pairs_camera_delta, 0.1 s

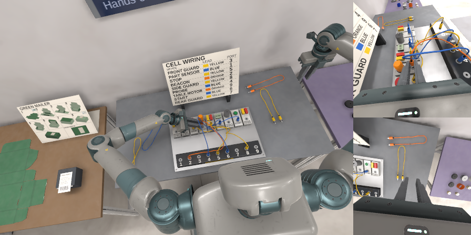R 638 -202 1005, 15 45 88, 98 -19 -7, 27. L 142 40 1189, 83 16 53, 13 87 -47, 14. Base. Camera 1163, -15 -46 -88

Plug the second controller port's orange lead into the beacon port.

R: position x=+0 y=+0 z=+0 | L: position x=+1 y=+5 z=+10 rotation rx=+0.1 ry=+0.0 rz=+0.0 grip=-14
